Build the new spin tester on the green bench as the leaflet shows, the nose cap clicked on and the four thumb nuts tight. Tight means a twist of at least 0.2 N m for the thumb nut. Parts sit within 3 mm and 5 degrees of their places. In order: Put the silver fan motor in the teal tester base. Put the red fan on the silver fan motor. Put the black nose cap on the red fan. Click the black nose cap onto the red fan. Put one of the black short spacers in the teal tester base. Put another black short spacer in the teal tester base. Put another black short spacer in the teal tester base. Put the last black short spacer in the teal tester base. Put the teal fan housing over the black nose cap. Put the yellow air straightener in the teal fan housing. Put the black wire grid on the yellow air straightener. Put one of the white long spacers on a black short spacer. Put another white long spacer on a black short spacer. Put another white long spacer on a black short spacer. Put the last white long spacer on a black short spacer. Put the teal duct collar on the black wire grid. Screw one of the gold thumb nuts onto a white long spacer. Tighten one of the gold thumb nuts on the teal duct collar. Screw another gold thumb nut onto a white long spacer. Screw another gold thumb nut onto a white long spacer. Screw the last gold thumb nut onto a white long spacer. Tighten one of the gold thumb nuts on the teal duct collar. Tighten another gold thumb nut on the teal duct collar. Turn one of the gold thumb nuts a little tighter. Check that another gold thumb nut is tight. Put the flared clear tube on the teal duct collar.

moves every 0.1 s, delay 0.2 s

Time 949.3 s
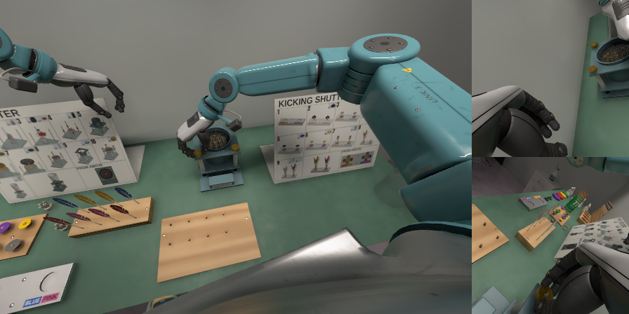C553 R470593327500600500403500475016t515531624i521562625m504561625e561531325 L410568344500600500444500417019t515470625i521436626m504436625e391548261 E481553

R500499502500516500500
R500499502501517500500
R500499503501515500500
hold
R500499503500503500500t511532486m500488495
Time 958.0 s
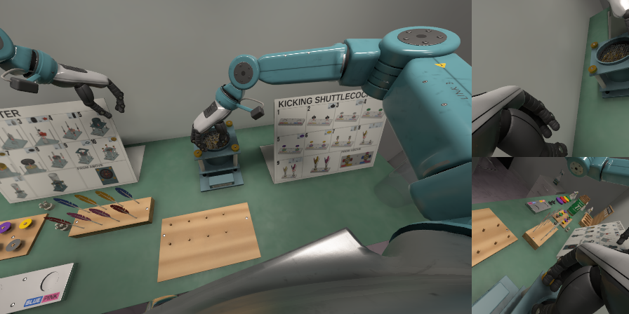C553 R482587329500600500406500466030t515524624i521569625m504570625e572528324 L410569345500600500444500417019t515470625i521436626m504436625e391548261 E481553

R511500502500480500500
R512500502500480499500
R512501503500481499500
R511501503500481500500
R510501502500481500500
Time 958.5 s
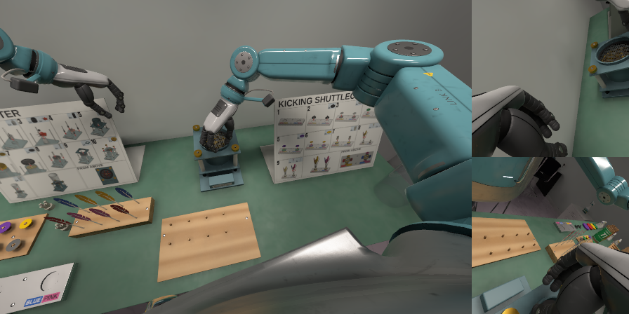C553 R488588330500600500424500435030t515524624i521569625m504570625e571532324 L410569345500600500444500417019t515470625i521436626m504436625e391548261 E481553

R510500501500481500500
R510500502501481499500e490498502
R510501502501481499500
R509500502500481500500
R508500502500481500500
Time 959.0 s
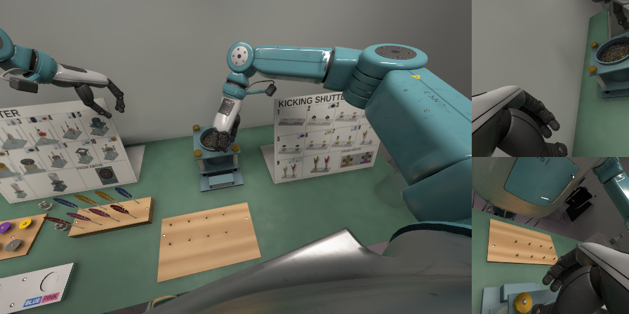C553 R494587331500600501451501413030t515524624i521569625m504570625e567534325 L410568344500600500444500417019t515470625i521436626m504436625e391548261 E481553

R507500501500481499500
R507500501500481499500
R506500501500481500500e487497500
R505501501500481500500
R503503500500481499500
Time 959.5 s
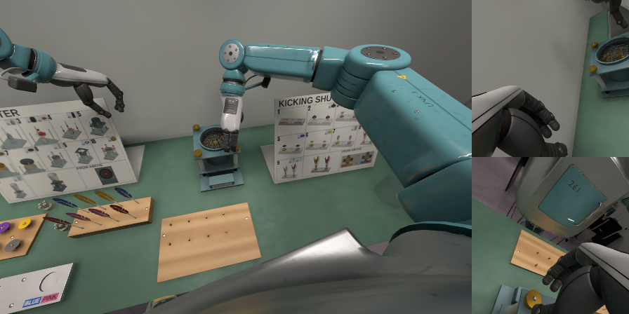C553 R498587332500600500484500401030t515524624i521569625m504570625e561534325 L410568344500600500444500417019t515470625i521436626m504436625e391548261 E481553

R501508500500481499500
R500510501500481500500
R500509500500481500500
R500507499500484500500
R500505500501488500500e491498500
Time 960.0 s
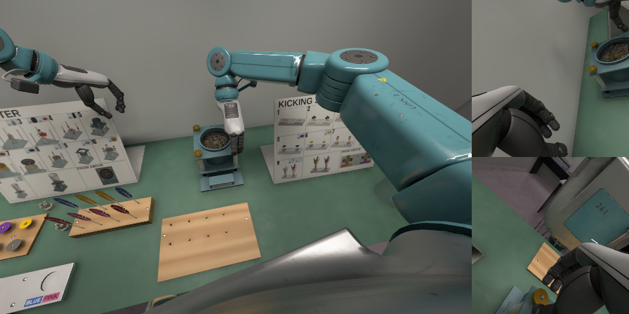C553 R499591332500600500519500402030t515524624i521569625m504570625e553536325 L410569345500600500444500417019t515470625i521436626m504436625e391549261 E481553

R500504500501492499500
hold
R500500500500500500500
hold
hold
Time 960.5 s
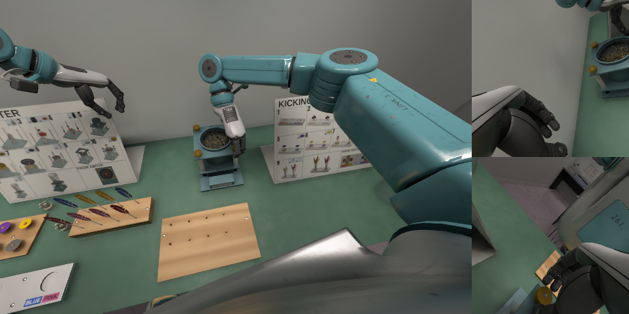C553 R499593332501600501535500406030t515524624i521569625m504570625e549536325 L410568345500600500444500417019t515470625i521436626m504436625e391548261 E481553

R500501500
R500502500
hold
hold
hold
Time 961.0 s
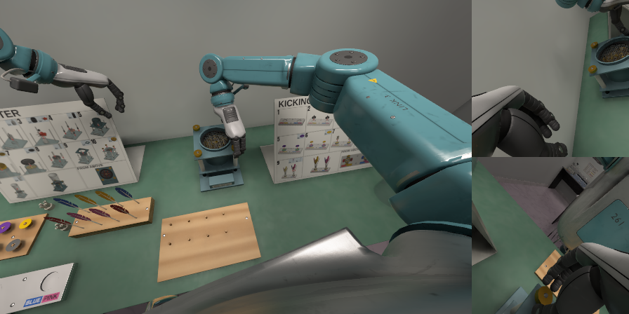C553 R499593332500600500534500406030t515524624i521569625m504570625e549536325 L410568345500600500444500417019t515470625i521436626m504436625e391548261 E481553

Rt500504500i500495500m500496500
hold
Rt500504500i500495500m500496500
Rt500499500i500495500m500496500
Ri500495500m500496500
Ri500494500m500496500
Ri500500499m500495500
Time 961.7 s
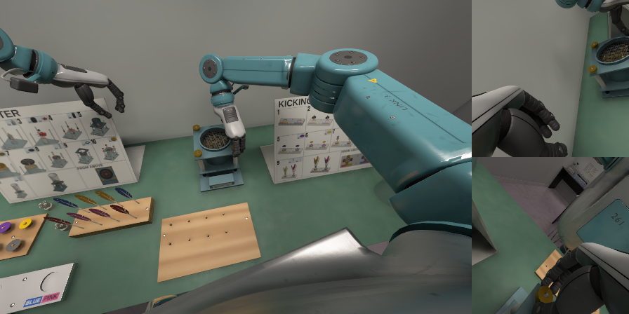C553 R499593332500600500534500406023t515526624i521563626m504565625e549536325 L410568345500600500444500417019t515470625i521436626m504436625e391548261 E481553

Rm500495500
Rm500495500
Rt500506499i500496499m500499499
Rt501514497i499490498m500497498
R500500501500501500500t502522494i499485496m501494497
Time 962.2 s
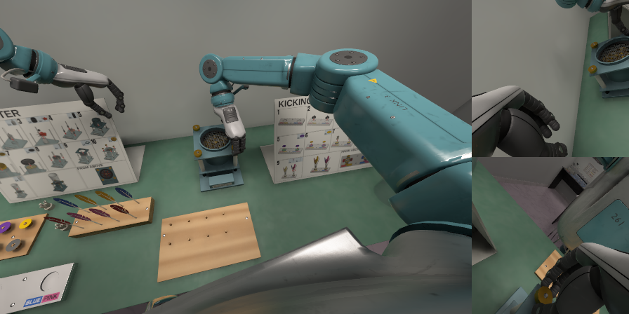C553 R499593332500600500534500406021t515525624i521562625m504559626e549536325 L410568345500600500444500417019t515470625i521436626m504436625e391548261 E481553

R500500500500506500500t502518495i499488496
R499500500500512500500
R499500500500515500500m500494497
R499500500500516500500t504519494i499487495m500493497
R499500500500517500500t505522493i499485494m500492496
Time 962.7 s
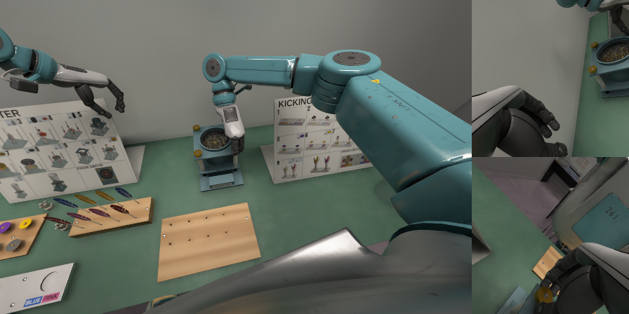C553 R499593332500600500526500403017t514527624i521560625m505559625e550536325 L410568345500600500444500417019t515470625i521436626m504436625e391548261 E481553

R498500500500516501500t506525492i499484494m500491496
R498500500500510501500
Rt506524492i498486494m500490495
hold
hold
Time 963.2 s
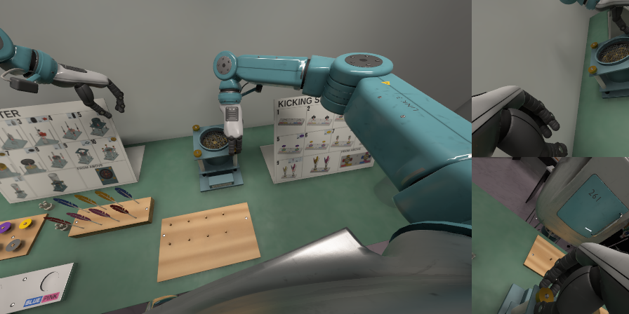C553 R499593332500600500500500400016t513528624i523558625m504560625e556538325 L410568345500600500444500417019t515470625i521436626m504436625e391548261 E481553

hold
Rt506528489i498483493m501488495
Rt506529488i498482492
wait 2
R497500501500507500500i499481492e504496500
R497500501500513500500
R497500501500516501500
R497500500500516501500
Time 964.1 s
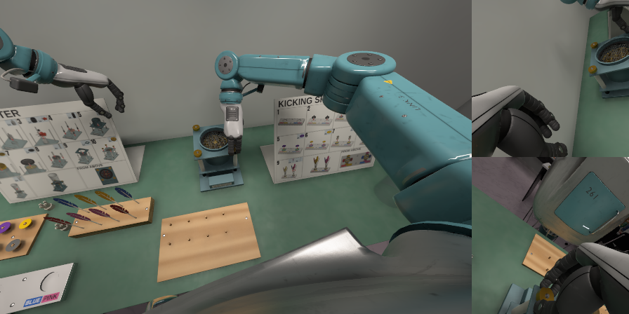C553 R499593332501600500494500400015t515529624i523559625m504561625e557537325 L410568345500600500444500417019t515470625i521436626m504436625e391548261 E481553

R497500500501516501500
R497500501501516500500
R497500501500510500500
R497500501500504501500t510528489m501487494
Rt509528489i496481491m501486494
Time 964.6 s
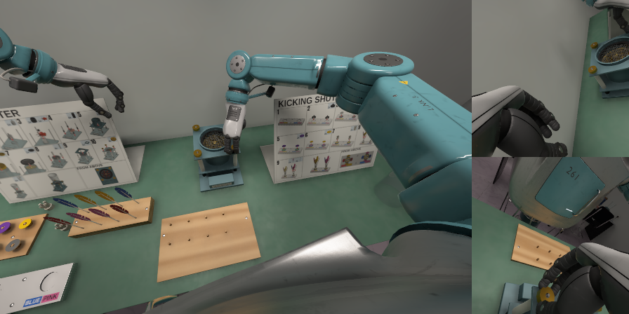C553 R499593332501600500469501405014t512530623i524558625m504561625e564537325 L410568345500600500444500417019t515470625i521436626m504436625e391548261 E481553

hold
Rt509528489i495481491
R499499500500504500500
R499500500500510500500
R497500502500515500500e512497498
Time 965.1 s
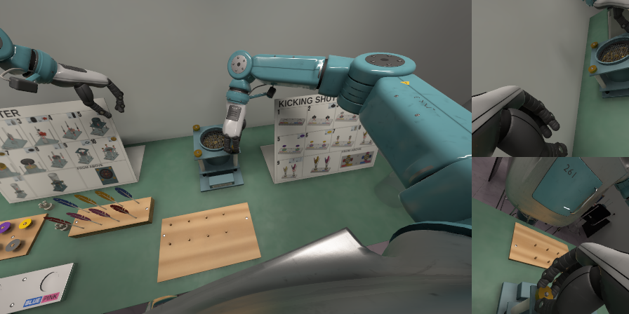C553 R499593333500600500466500406010t515532623i526556624m504557625e565537325 L410568345500600500444500417019t515470625i521436626m504436625e391548261 E481553

R497500502500517500500
R497500502501517501500
R497500503501517501500
R497500503500514501500
hold
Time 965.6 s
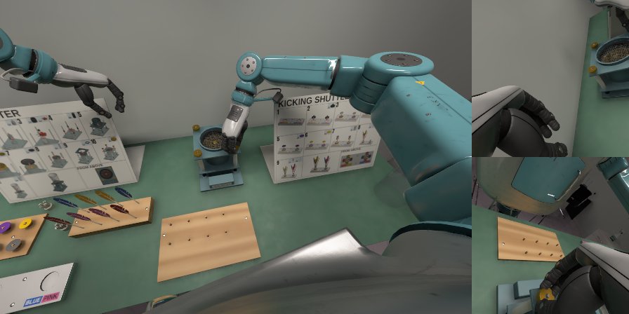C553 R499593332501600500443501418012t513531623i521557625m504558625e571537324 L410568345500600500444500417019t515470625i521436626m504436625e391548261 E481553

Rt511530488i499480491m501488494
hold
hold
R497500504501508500500
R497500504501514500500
